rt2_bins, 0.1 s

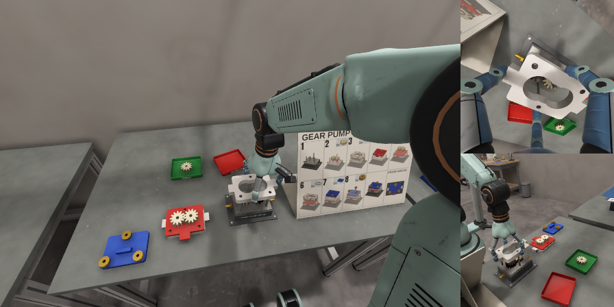R 372 3 132, -1 0 -100, 12 99 0, 103, tips 0 -61 147, 52 29 147, -51 28 147. Base. Camera 56 188 619, 69 -19 -70, -27 -96 0

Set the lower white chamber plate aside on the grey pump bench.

0 130 131 136 128 128 130 97 128 128 128 128 128 128 128 128 128 128 128 128
